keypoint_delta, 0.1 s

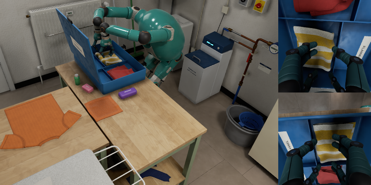R -271 1034 1770, 3 100 2, 83 -3 56, 39, tips 0 -29 146, 12 27 147, -12 27 147. L -209 1036 1678, 3 100 2, -83 3 -56, 38, tips 0 28 145, 12 -27 146, -12 -27 147. Base. Camera 1925, 3 64 77, 100 -4 0

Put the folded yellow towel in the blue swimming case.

R509485506490498493497501498t500499500i500500500m500500500 L507484505491499493498502498t500500500i500500500m500499500 B500500500
